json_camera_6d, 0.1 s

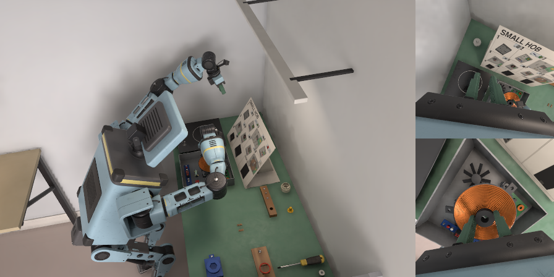R 18 118 1860, 8 73 68, 89 26 -38, 39. L 79 -260 1875, 35 61 71, 35 61 -71, 22. Base. Camera 1454, -8 -72 -68
{"right": {"position": [0.018, 0.118, 1.860], "rotation": [0.456, -0.636, 0.623, 0.886, 0.259, -0.384], "gripper": 0.039}, "left": {"position": [0.079, -0.260, 1.875], "rotation": [0.867, -0.498, 0.000, 0.352, 0.613, -0.707], "gripper": 0.022}, "base": [0.000, 0.000, 0.000]}

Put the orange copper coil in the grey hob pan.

{"right": {"position": [0.019, 0.123, 1.864], "rotation": [0.456, -0.636, 0.622, 0.886, 0.259, -0.384], "gripper": 0.000}, "left": {"position": [0.079, -0.260, 1.875], "rotation": [0.867, -0.498, 0.000, 0.352, 0.613, -0.707], "gripper": 0.022}, "base": [0.000, 0.000, 0.000]}
